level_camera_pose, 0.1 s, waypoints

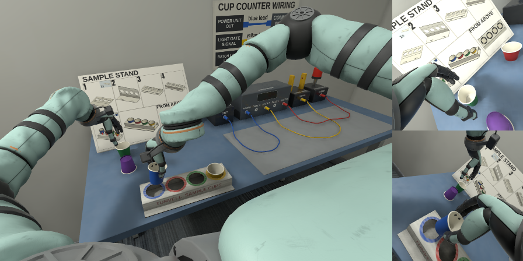R -117 341 385, -11 99 -3, -58 -4 81, 37, tips 12 14 104, 17 63 105, 4 64 105. L -280 342 554, 26 96 4, 17 0 -99, 68, tips 13 1 105, 18 -79 105, 3 -79 105. Base. Camera 444, -2 51 86, 100 4 0
R471585346489599497442496581037t500500500i500500500m500500500 L430586389526596504517500401068t500500500i500500500m500500500 B500500500

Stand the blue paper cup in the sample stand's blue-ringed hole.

R467588344499600509435492575022t501504500i500498500m500498500 L429590393507600501514500401067t500499500i500501500
